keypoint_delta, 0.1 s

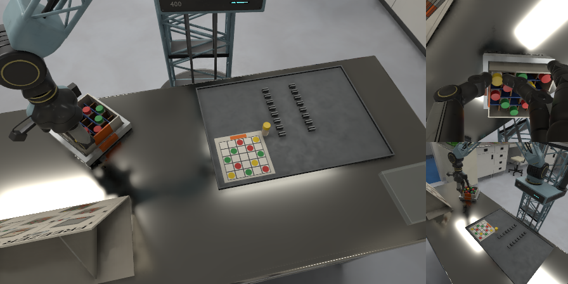R -348 623 380, -3 100 2, -80 -4 60, 14, tips 0 -20 175, 30 95 176, 0 18 177, -30 94 176. Camera 1583, 0 86 51, 100 0 0

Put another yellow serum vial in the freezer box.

R500500501489500508511501491t500502499i500500500m500496499r500500500
